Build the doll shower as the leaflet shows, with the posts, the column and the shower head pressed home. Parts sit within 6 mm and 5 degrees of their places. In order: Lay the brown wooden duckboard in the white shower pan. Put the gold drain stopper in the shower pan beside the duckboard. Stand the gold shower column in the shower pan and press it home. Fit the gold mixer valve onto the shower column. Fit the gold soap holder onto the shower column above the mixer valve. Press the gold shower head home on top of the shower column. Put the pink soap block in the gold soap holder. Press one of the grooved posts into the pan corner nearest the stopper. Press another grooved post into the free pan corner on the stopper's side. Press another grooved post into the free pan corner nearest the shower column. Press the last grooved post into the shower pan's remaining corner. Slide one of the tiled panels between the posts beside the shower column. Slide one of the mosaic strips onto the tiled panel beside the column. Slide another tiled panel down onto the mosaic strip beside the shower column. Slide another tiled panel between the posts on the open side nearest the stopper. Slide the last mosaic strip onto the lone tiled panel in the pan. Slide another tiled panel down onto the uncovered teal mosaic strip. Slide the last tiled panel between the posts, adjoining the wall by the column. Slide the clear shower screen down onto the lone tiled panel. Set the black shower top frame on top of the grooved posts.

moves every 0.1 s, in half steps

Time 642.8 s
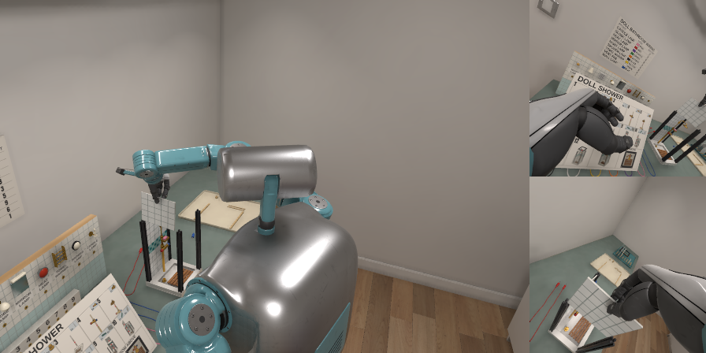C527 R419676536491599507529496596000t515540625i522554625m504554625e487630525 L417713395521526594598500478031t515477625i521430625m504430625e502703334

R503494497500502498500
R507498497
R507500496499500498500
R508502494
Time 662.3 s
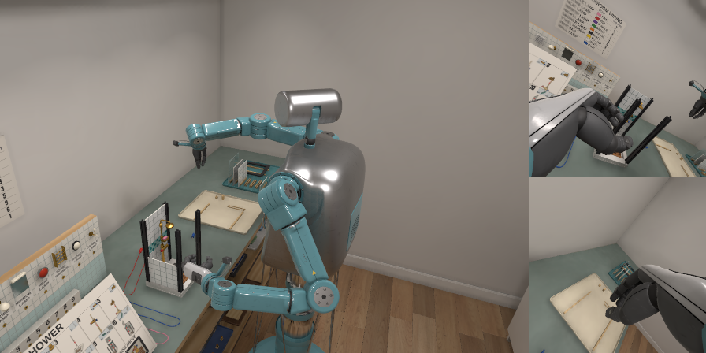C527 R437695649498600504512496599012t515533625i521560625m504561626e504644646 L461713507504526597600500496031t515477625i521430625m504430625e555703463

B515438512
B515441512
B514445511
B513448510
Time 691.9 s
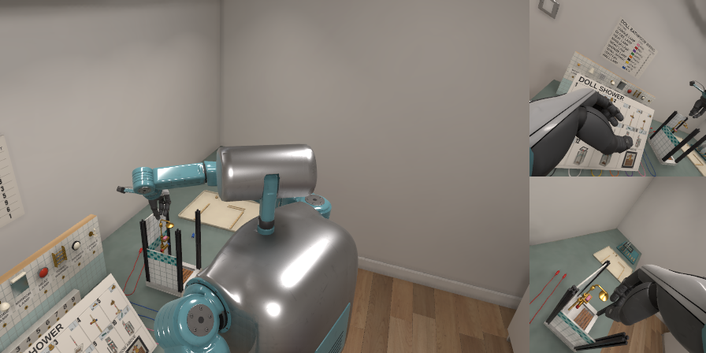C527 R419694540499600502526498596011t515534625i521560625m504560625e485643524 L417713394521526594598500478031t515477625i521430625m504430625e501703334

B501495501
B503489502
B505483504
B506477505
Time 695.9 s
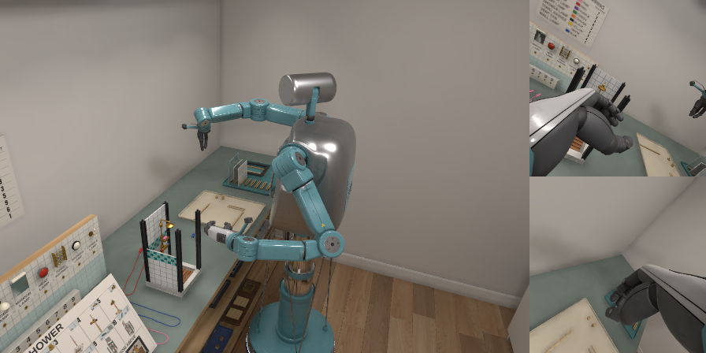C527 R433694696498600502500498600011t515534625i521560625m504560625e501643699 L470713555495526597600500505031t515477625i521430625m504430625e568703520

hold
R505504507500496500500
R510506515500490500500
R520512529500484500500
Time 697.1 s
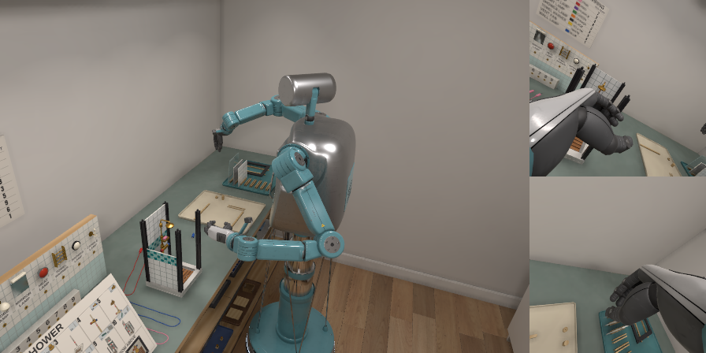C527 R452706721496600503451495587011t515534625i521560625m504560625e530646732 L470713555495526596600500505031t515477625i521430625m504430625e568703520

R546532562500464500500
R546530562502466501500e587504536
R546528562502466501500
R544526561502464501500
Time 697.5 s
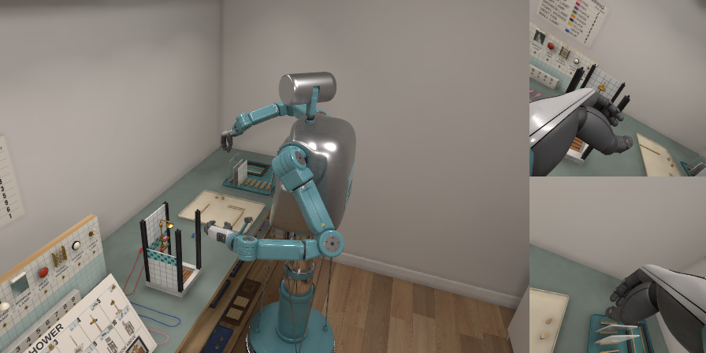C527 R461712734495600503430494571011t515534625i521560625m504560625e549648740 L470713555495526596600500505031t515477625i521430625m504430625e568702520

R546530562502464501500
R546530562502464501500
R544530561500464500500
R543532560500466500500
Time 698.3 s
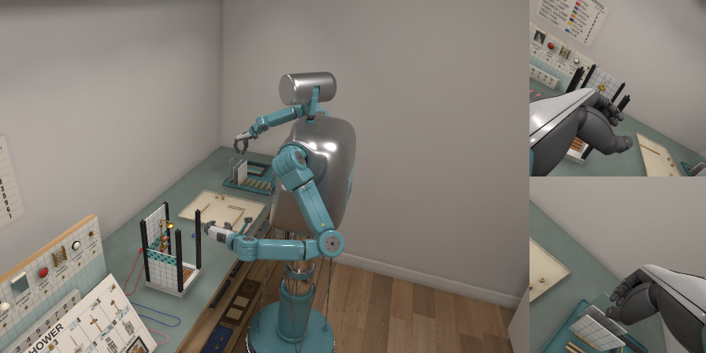C527 R478726758493600502406492534011t515534625i521560625m504560625e570650743 L470713555495526596600500505031t515477625i521430625m504430625e568702520

R511542538500496500500
R509544534
R509544534
R508544532e476510498
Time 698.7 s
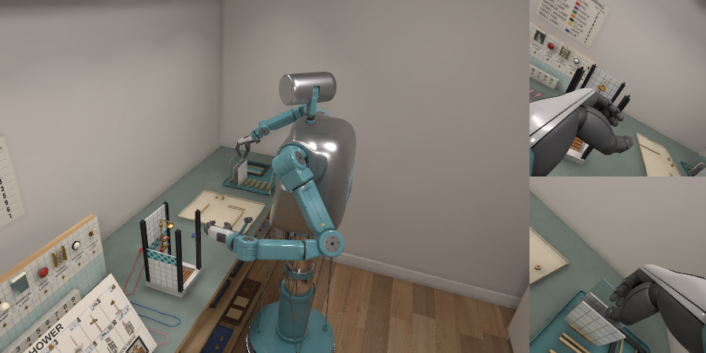C527 R481736766493600502406493532011t515534625i521560625m504560625e567653743 L470713555495526596600500505031t515477625i521430625m504430625e568702520

R507542529
R504536523
R505534516
R501528510
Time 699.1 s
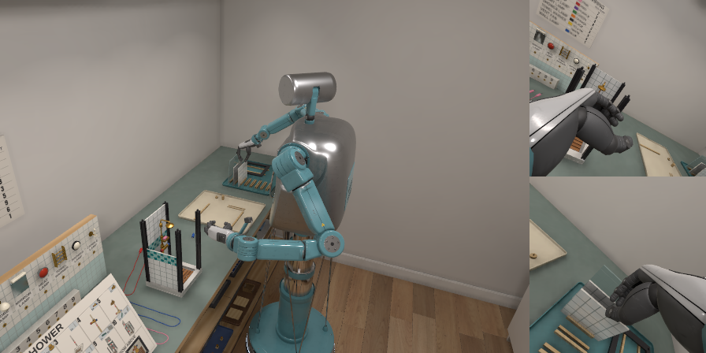C527 R482744771493600502406493532011t515534625i521560625m504560625e563656742 L470713555495526596600500505031t515477625i521430625m504430625e568703520

R502522505
R499514502
R500508500
hold
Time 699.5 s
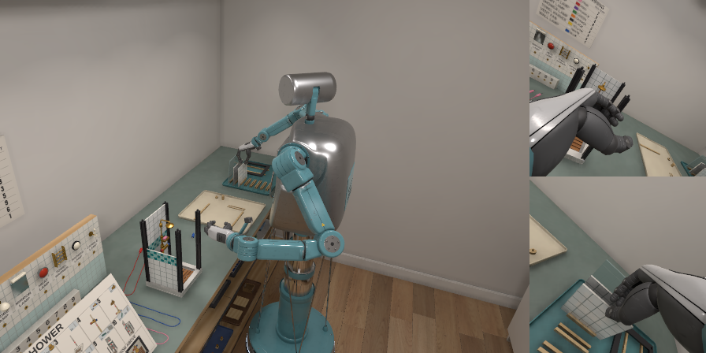C527 R482747771493600502406492532011t515534625i521560625m504560625e561658741 L470713555495526596600500505031t515477625i521430625m504430625e568703520

hold
hold
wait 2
R499502502
R497506501
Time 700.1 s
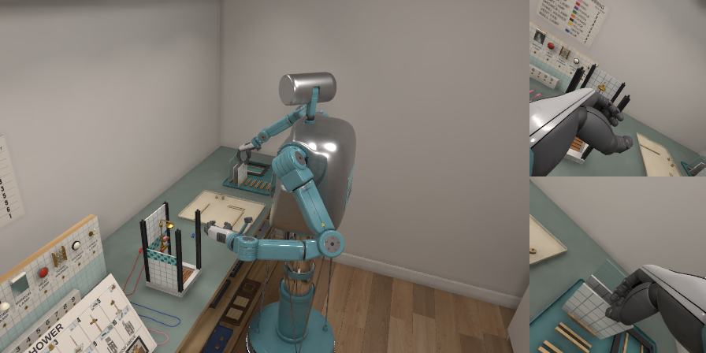C527 R482748771493600502406493532011t515534625i521560625m504560625e561658741 L470713555495526596600500505031t515477625i521430625m504430625e568703520

R497510501
R497512501
R500512500
R500512500
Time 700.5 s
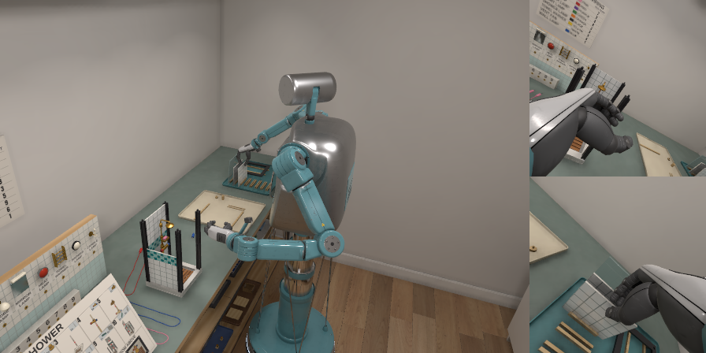C527 R481750771493600502406493532011t515534625i521560625m504560625e560660741 L470713555495526596600500505031t515477625i521430625m504430625e568703520

R500510500
R500512500
R500512500
R502512501
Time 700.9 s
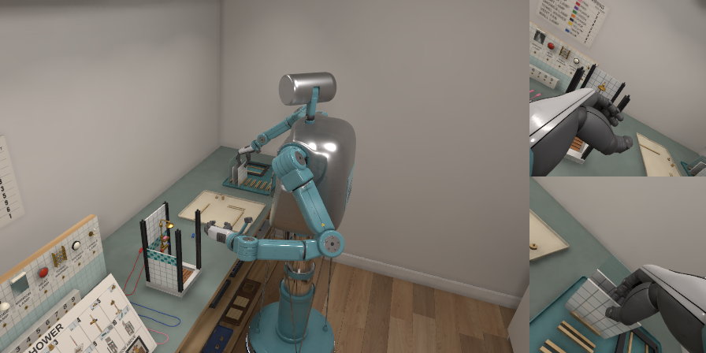C527 R482752771493600502406493532011t515534625i521560625m504560625e559662740 L470713555495526596600500505031t515477625i521430625m504430625e568703520

R502508501
hold
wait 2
Rt500507500i500495500m500495500
hold
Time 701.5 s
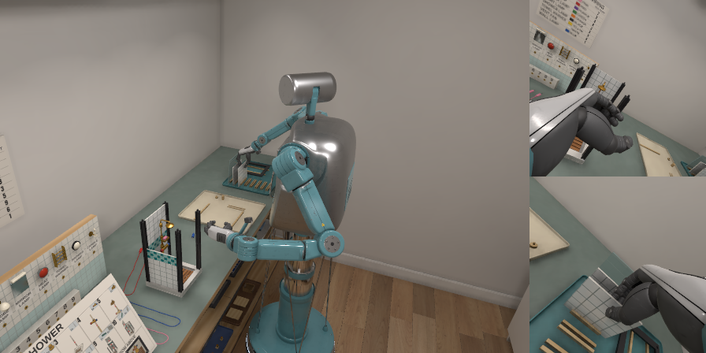C527 R482753771493600502406492532010t515534625i521559625m504560625e559663740 L470713555495526596600500505031t515477625i521430625m504430625e568703520

Rm500495500
Rt500506499i500495500m500495500
Rt500502499i500499500m500497500
Rt500507498i500497499m500499499
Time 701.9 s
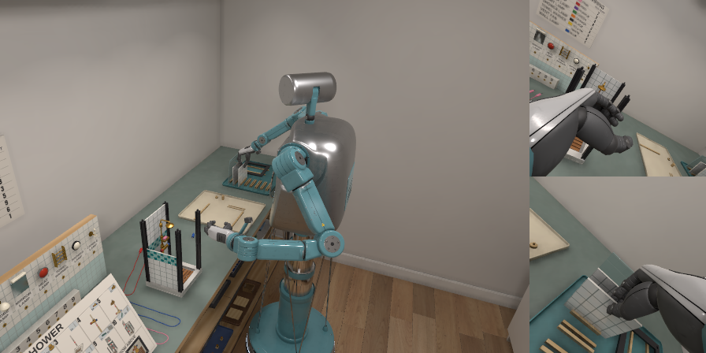C527 R482753771493600502406492532001t515539625i521555626m504555626e559663740 L470713555495526596600500505031t515477625i521430625m504430625e568703520

Rt501512496i500495497m500498498
Rt501515495i500493497m500497498
Rm500496498
Ri499492497
Rt501512496m500495498
hold
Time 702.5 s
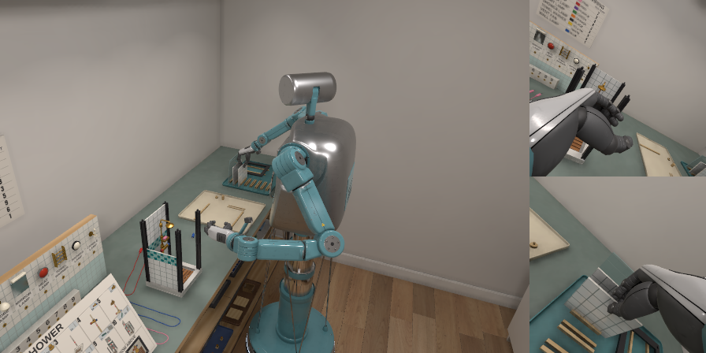C527 R482753771493600502406493532000t515541625i521555625m504556625e559663740 L470713555495526596600500505031t515477625i521430625m504430625e568703520

hold
R500498500
R500494500
R500488500
R500484500
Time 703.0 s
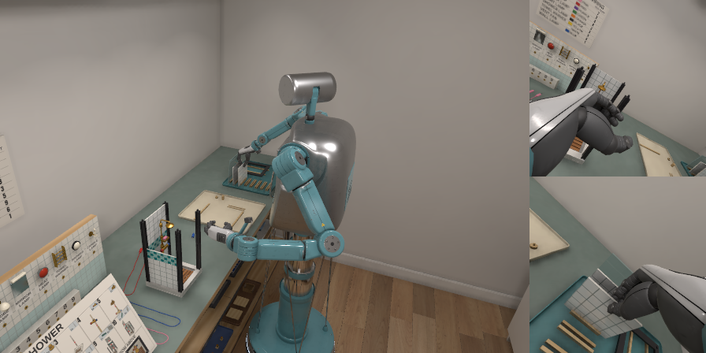C527 R482752771493600502406493532000t515541625i521555625m504555626e560662741 L470713555495526596600500505031t515477625i521430625m504430625e568703520

R500476500
R501468498
R502458496
R501450494
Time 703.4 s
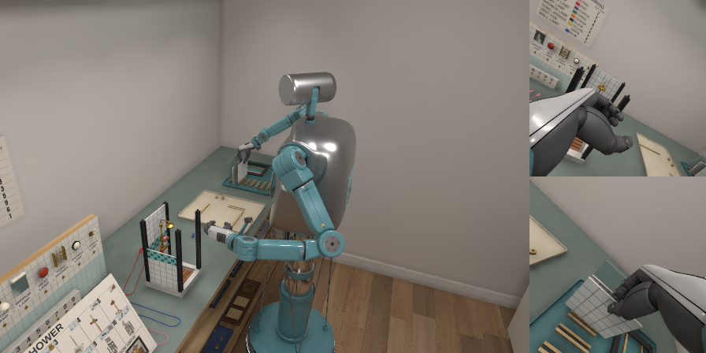C527 R482746771493600502406492532000t515541625i521555625m504555625e562657742 L470713555495526596600500505031t515477625i521430625m504430625e568703520

R501442494
R501436494
R502434492
R503436490
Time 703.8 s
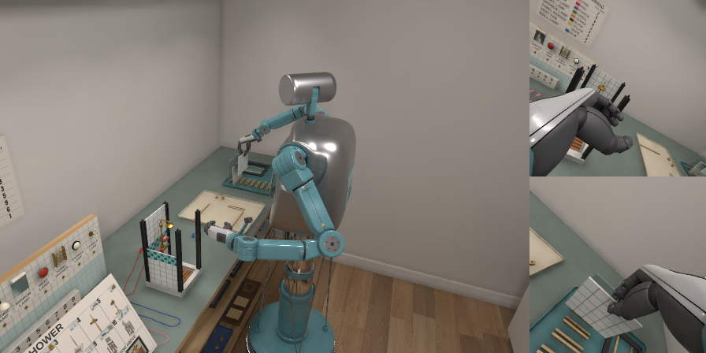C527 R482734770493600502406492532000t515541625i521555625m504555625e569652743 L470713555495526596600500505031t515477625i521430625m504430625e568703520

R501438489
R501438487
R500438479
R498440470
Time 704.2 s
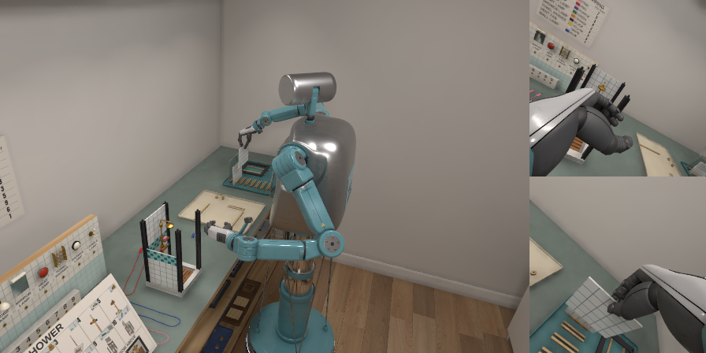C527 R482721767493600502406492532000t515541625i521555625m504555625e575649743 L470713555495526596600500505031t515477625i521430625m504430625e568703520

R494444460500498500500
R491450454500496500500
R486456447498492499500
R483460440498488499500
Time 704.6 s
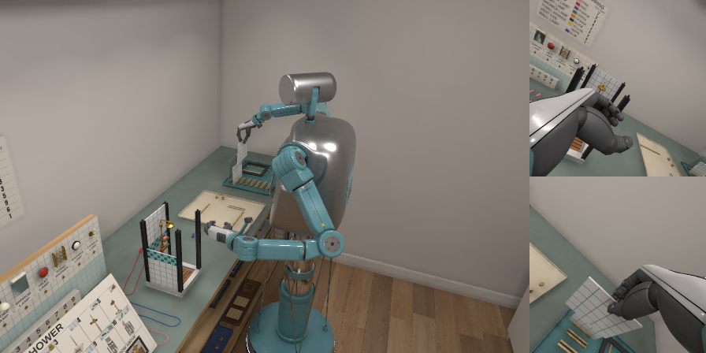C527 R481709759493600503405492530000t515541625i521555625m504555625e578647743 L470713555495526596600500505031t515477625i521430625m504430625e568703520

R479466434500484500500
R478470428500482500500
R476472427500480500500
R474474427498480499500e476488503
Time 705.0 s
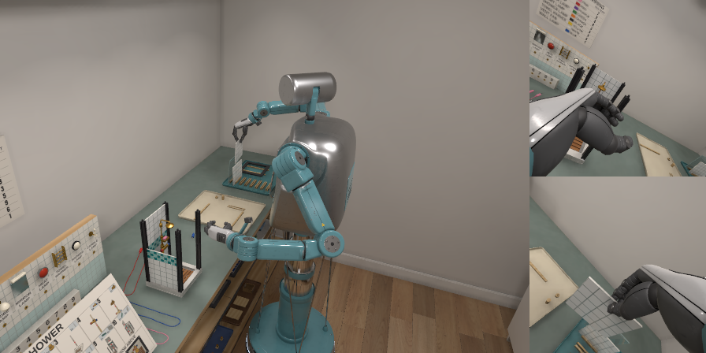C527 R476702742493600502402492517000t515541625i521555625m504555625e575646743 L470713555495526596600500505031t515477625i521430625m504430625e568703520

R474474427498480499500
R474472427500480500500
R476474427499480502500
R476474427499480502500e466484500
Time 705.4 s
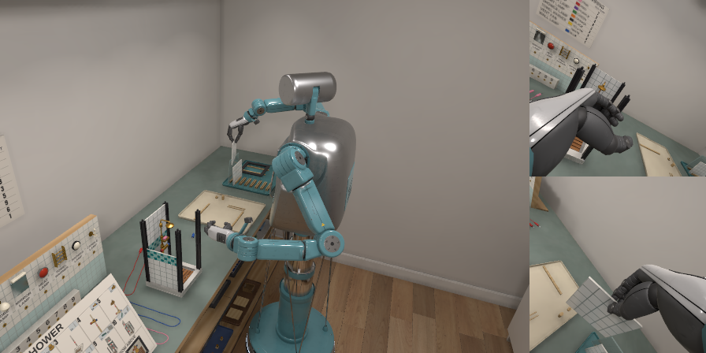C527 R471696727492600500400492503000t515541625i521555625m504555625e569644743 L470713555495526596600500505031t515477625i521430625m504430625e568702520

R475474429500480500500
R476472427500480500500
R476474427498480499500
R474474427498480499500
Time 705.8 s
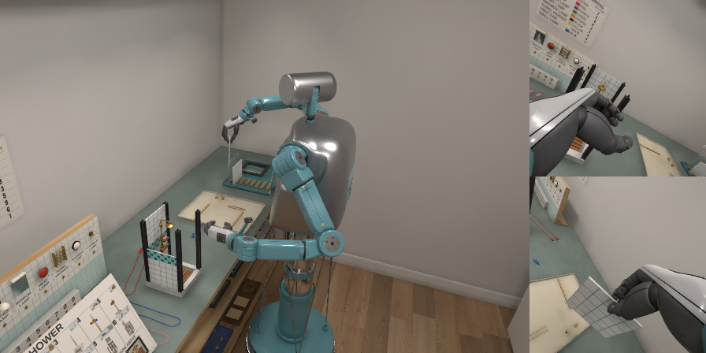C527 R465690711493600499401492488000t515541625i521555625m504555625e560640742 L470713555495526596600500505031t515477625i521430625m504430625e568702520

R473472428500480500500e451480489 Le500502500
R474472427499480502500
R474474427499480502500
R476474427500480500500
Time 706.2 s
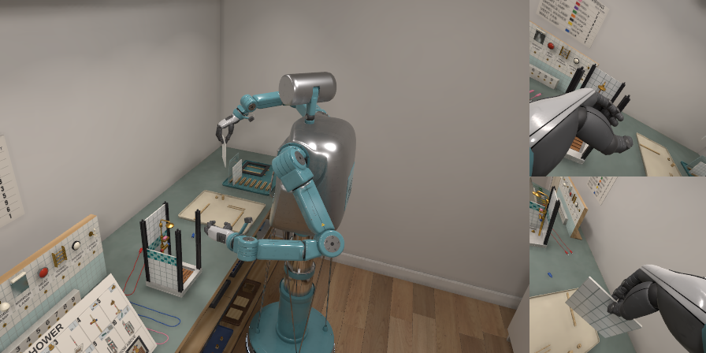C527 R460685695492600498404492473000t515541625i521555625m504555625e550637740 L470713555495526596600500505031t515477625i521430625m504430625e568702520

R476474427500480500500
R476472427500482500500e449478477
R478474428500482500500
R477474430500480500500
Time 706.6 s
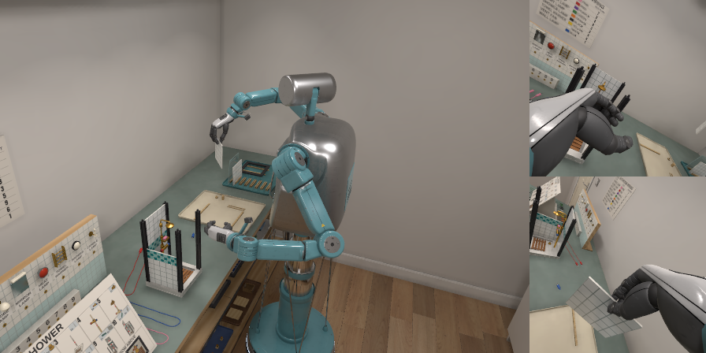C527 R455679680493600497409493460000t515541625i521555625m504555625e538633735 L470713555495526596600500505031t515477625i521430625m504430625e568703520

R475472429499480502500
R474474431499480502500
R477476437500482500500e455482466
R482480445498486499500
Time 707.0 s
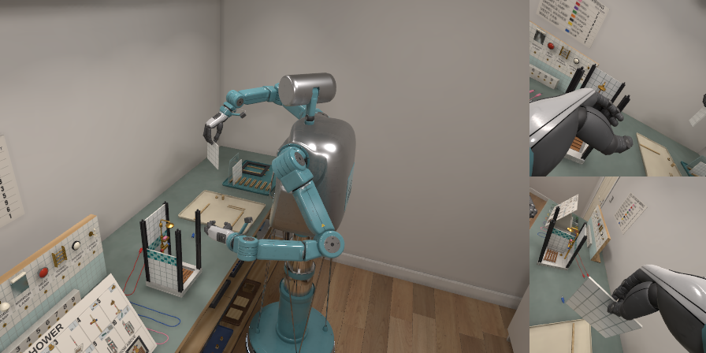C527 R450674665494600496415493447000t515541625i521555625m504555625e528630728 L470713555495526596600500505031t515477625i521430625m504430625e568703520

R487484461499490502500
R493490476499494502500
R497494489
hold
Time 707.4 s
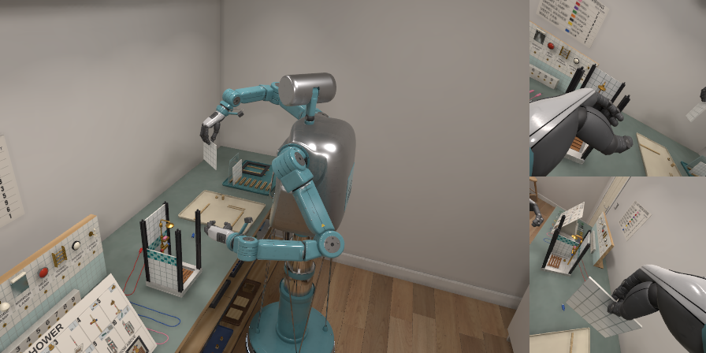C527 R448671659494600495418492443000t515541625i521555625m504555625e524629724 L470713555495526596600500505031t515477625i521430625m504430625e568703520

hold
R500500500 B500501501
B501504507
Rt500512496m501495497 B504511519
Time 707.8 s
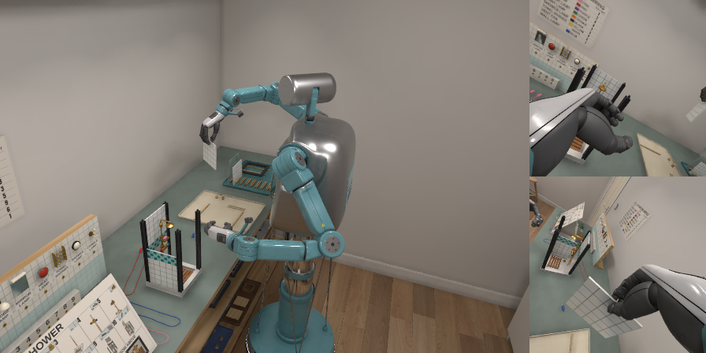C527 R447671659493600495418492443000t515541625i521555625m504555625e522629724 L470713555495526596600500505031t515477625i521430625m504430625e568703519

B507519532
R496500495501498498500 B509526544
B510532554
B511537563
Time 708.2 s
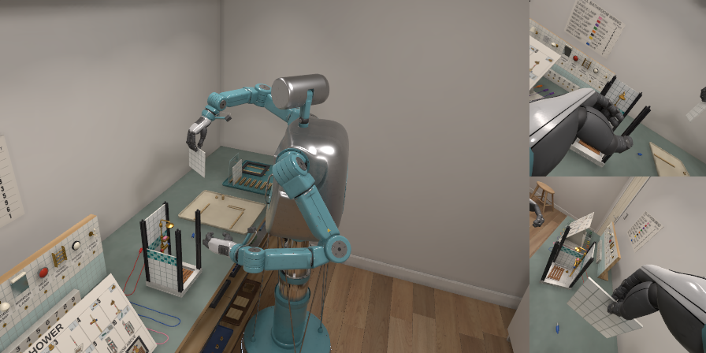C527 R436671638495600494426492434000t515541625i521555625m504555625e501629708 L471713537484526595599500517031t515477625i521430625m504430625e573703512

B512540569
B512542572
B512543572
B512542571
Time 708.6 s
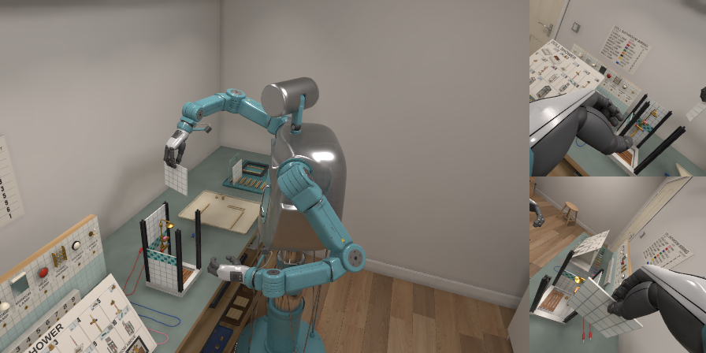C527 R421671589496600493444492418000t515541625i521555625m504555625e469629676 L479713499461526589592500540031t515477625i521430625m504430625e583703501

B512539567
B511535560
B509529551
B507523541
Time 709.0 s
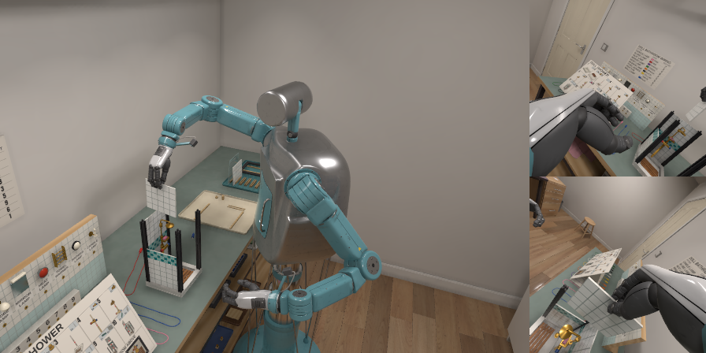C527 R418671553497600493459493409000t515541625i521555625m504555625e448629644 L490713474447526581583500555031t515477625i521430625m504430625e593703493

B505516529
B503509516
hold
hold
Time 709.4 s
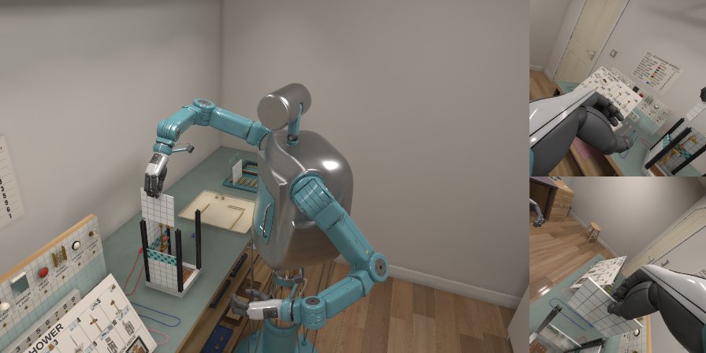C527 R418671537498600493466493406000t515541625i521555625m504555625e443629634 L497713464441526576579500561031t515477625i521430625m504430625e597703491

hold
hold
hold
hold
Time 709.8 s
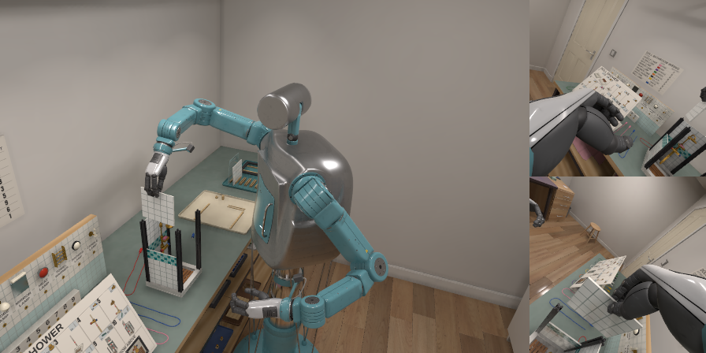C527 R418671537498600493466492406000t515541625i521555625m504555625e444629634 L497713465441526576579500561031t515477625i521430625m504430625e597703492

hold
hold
hold
hold
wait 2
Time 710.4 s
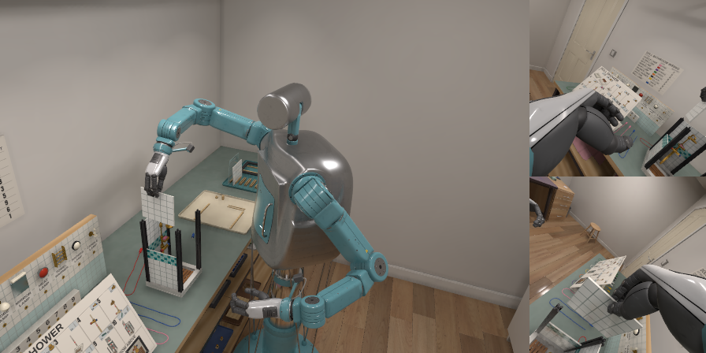C527 R418671537498600493466492406000t515541625i521555625m504555625e444629634 L497713465441526576579500561031t515477625i521430625m504430625e597703491

R500502500500498500500
R499504503501496497500
R497506504501496497500
R497508504501494497500t501512496m500496498
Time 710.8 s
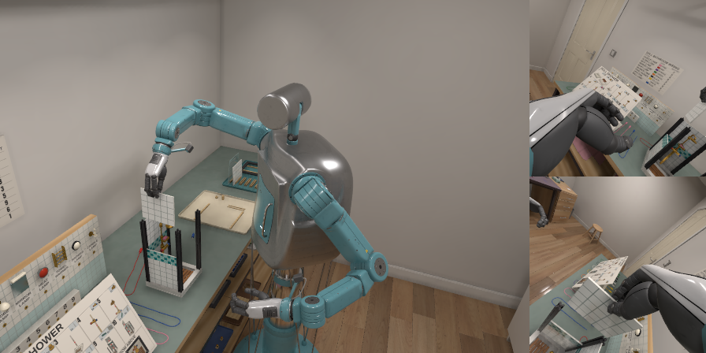C527 R418672538499600493468493405000t515541625i521555625m504555625e443630634 L497713465441526576579500561031t515477625i521430625m504430625e597703491

R500510504500494496500
R499512503500496496500
R499510503
R500510500500498500500
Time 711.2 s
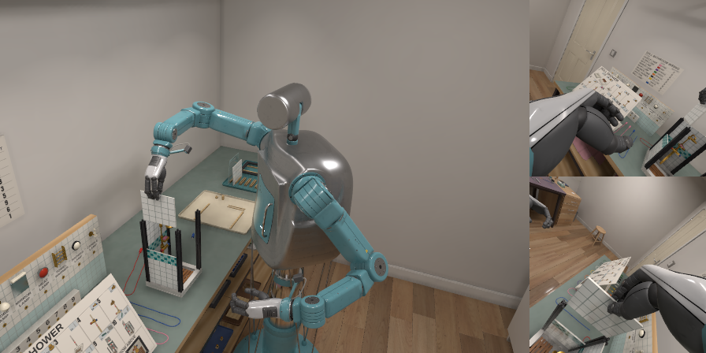C527 R418675538502600493471494405000t515541625i521555625m504555625e443632634 L497713465441526576579500561031t515477625i521430625m504430625e597703491

R500510500
R500508500
R500506500
hold
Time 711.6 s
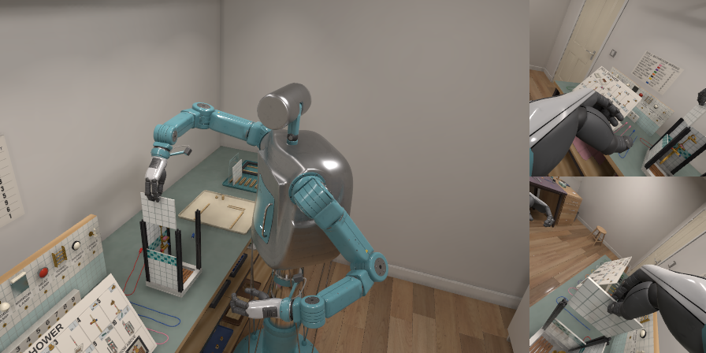C527 R418676538502600493471494404000t515541625i521555625m504555625e443633634 L497713465441526576579500561031t515477625i521430625m504430625e597703491

R500502500
hold
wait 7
R500498500502502499500
hold
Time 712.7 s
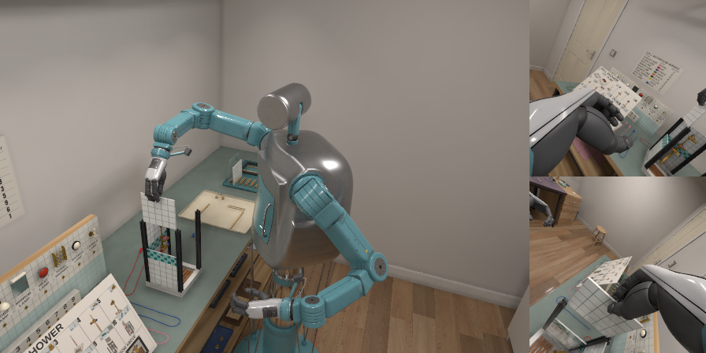C527 R418676538502600493471494405000t515541625i521555625m504555625e443633634 L497713465441526576579500561031t515477625i521430625m504430625e597703491

hold
R501500502
hold
hold
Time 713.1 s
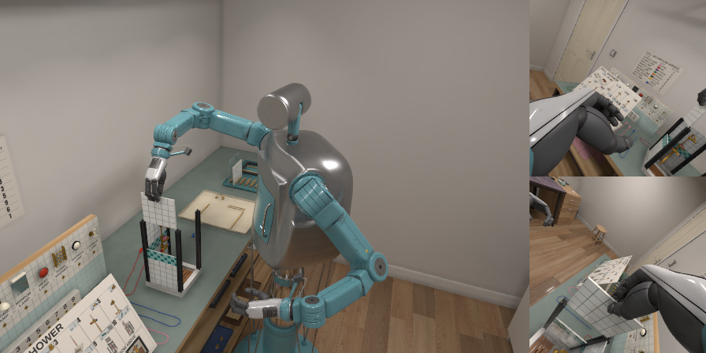C527 R418676539502600494471495405000t515541625i521555625m504555625e443633634 L497713465441526576579500561031t515477625i521430625m504430625e597703491

hold
hold
hold
R502500499
R501500497
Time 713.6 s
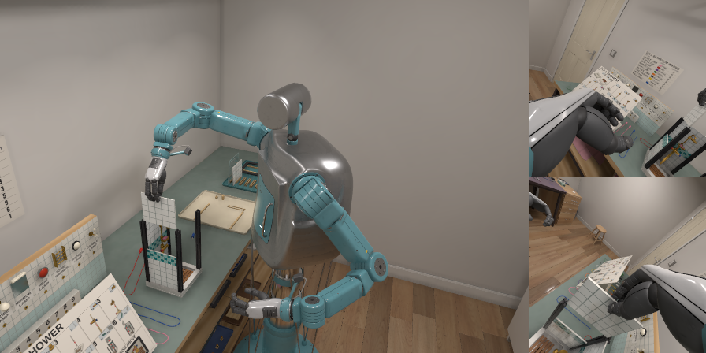C527 R418676539502600494470495405000t515541625i521555625m504555625e443633634 L497713465441526576579500561031t515477625i521430625m504430625e597703491

R501502497
R500504500
R500506500
R500506500
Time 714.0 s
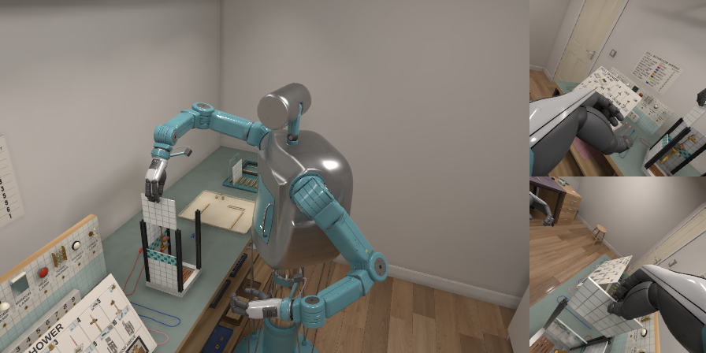C527 R418677538502600494471495405000t515541625i521555625m504555625e443633634 L497713465441526576579500561031t515477625i521430625m504430625e597703491

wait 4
R500500500
hold
hold
R498500501
R496502502
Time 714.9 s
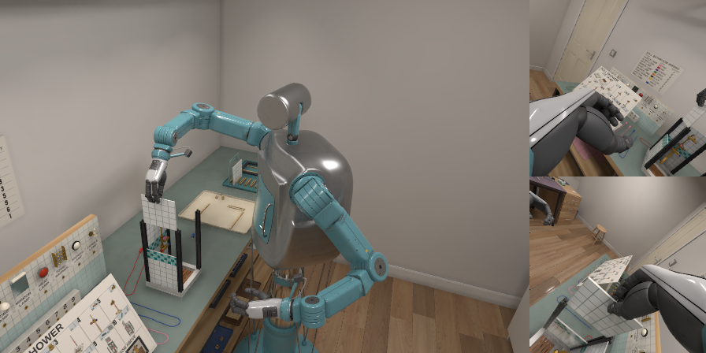C527 R418678538502600494471495405000t515541625i521555625m504555625e443633634 L497713465441526576579500561031t515477625i521430625m504430625e597703491

R498504501
R500508500
R500508500
R500508500
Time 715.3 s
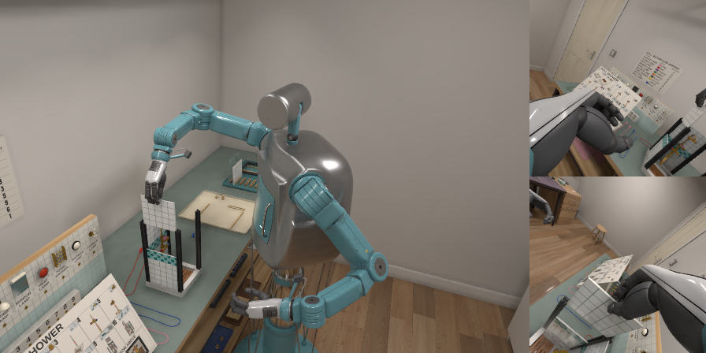C527 R418679538502600494471495405000t515541625i521555625m504555625e442634634 L497713465441526576579500561031t515477625i521430625m504430625e597703491

hold
R500502500t502512496i500491497
hold
hold
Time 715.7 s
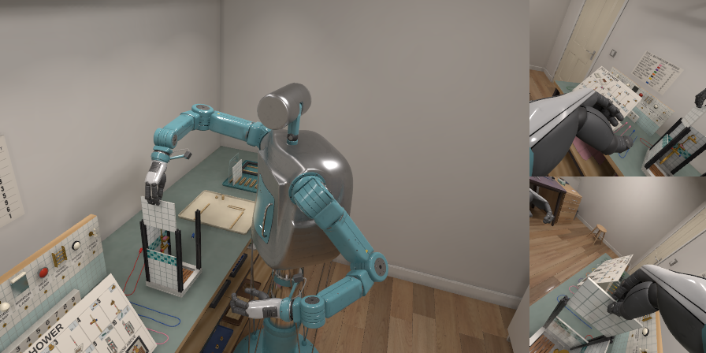C527 R418680538502600494471495405000t516541625i521555625m504555625e442634634 L497713465441526576579500561031t515477625i521430625m504430625e597703491

hold
R500502500
R500506500
R500512500
R502518499501500502500
